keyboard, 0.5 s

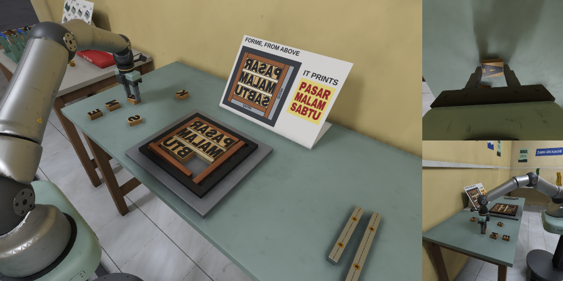R -350 557 945, 0 100 0, 81 0 -59, 49. Base. Camera 587, -1 66 75, 100 1 0

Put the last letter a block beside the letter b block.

> r20 s1 x12
